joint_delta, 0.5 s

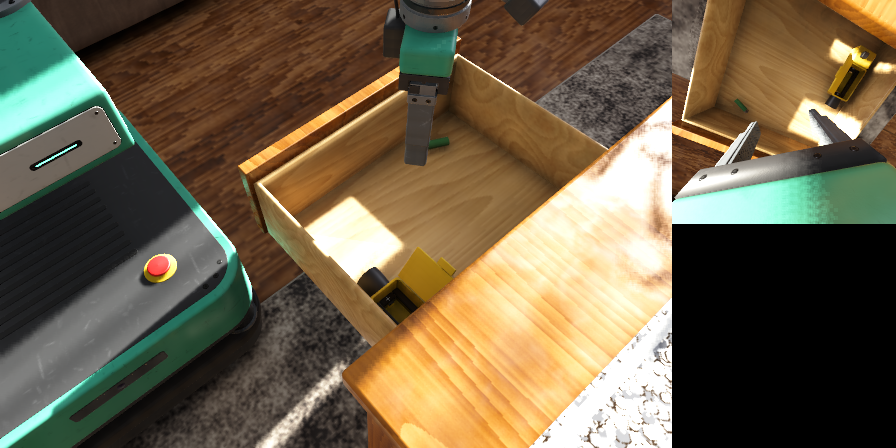R joints -58 33 23 74 -1 50 20, 337 457 172, 0 0 -100, 62 -78 0, 84. Torso joints 149. Camera 619 132 604, -46 31 -83, 63 77 -6

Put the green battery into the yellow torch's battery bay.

R439646466363496522418496
